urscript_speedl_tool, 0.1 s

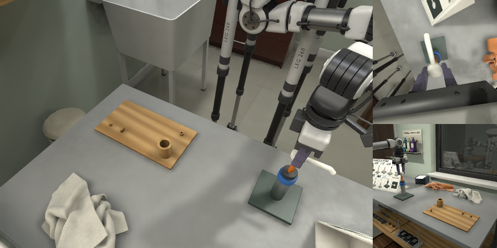R 258 473 329, 0 100 0, -49 0 -87, 34. Base. Camera 678, 1 75 66, 100 -1 0

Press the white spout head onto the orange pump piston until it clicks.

speedl(in_tool([-0.001, 0.001, 0.014, 0.00, 0.00, 0.00]), a=5)
rq_move(255)
set_base([0.000, 0.000, 0.00])
